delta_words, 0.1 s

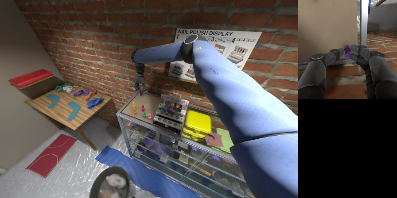R -84 593 820, -4 100 4, -82 -5 57, 16, tips 0 -20 176, 15 18 178, -15 18 178. Base. Head 0 40. Camera 1767, 0 65 76, 100 0 0

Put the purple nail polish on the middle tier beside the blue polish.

R up 1 tipaway 0 close 1t500501500i500500500m500500500 B500500500 E501500
